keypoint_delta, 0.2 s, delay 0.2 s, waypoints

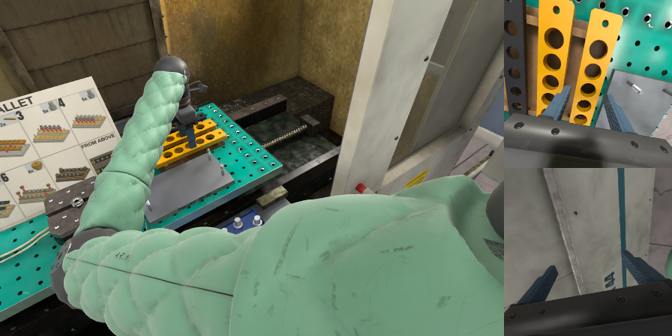R 514 843 405, -47 58 67, 36 81 -45, 110. L -218 555 710, 0 100 0, 56 -1 -83, 58. Base. Camera 1568, -3 70 72, 100 4 0

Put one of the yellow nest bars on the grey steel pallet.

R499500500501500500502500501 L502513500499499499499500499 B500500500
